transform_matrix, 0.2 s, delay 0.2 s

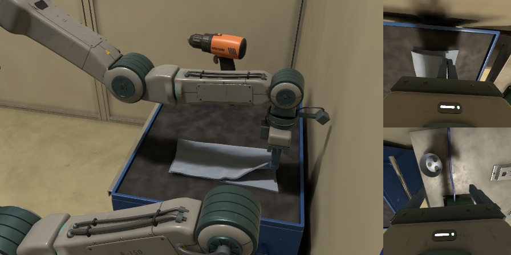R 725 -240 204, 0 0 -100, 0 -100 0, 110. L 791 198 148, 0 0 -100, -1 -100 0, 3. Camera 748 -545 770, -18 79 -59, 98 22 0
right matrix: 1.000 0.000 0.000 0.725 0.000 -1.000 -0.001 -0.240 0.000 0.001 -1.000 0.204; gripper: 0.110
left matrix: 1.000 -0.014 0.000 0.791 -0.014 -1.000 0.003 0.198 0.000 -0.003 -1.000 0.148; gripper: 0.003

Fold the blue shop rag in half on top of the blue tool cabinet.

right matrix: 1.000 0.000 0.001 0.725 0.000 -1.000 -0.001 -0.240 0.001 0.001 -1.000 0.204
left matrix: 1.000 -0.015 0.002 0.801 -0.015 -1.000 0.003 0.174 0.002 -0.003 -1.000 0.118; gripper: 0.000
